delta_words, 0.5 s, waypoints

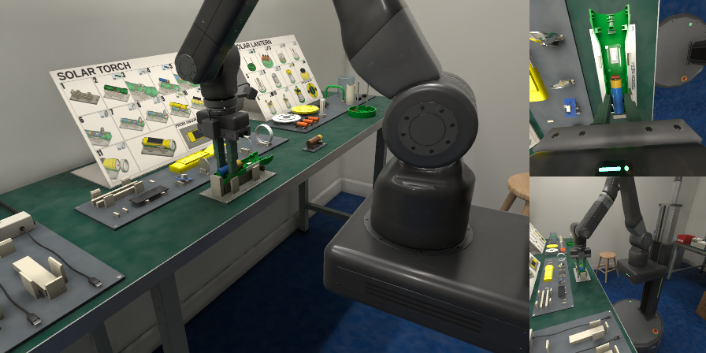R -99 309 752, 0 100 0, 79 0 -61, 23. Base. Camera 370, -2 41 91, 100 5 0

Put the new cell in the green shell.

R right 3 up 11 away 1 close 1 B500500500
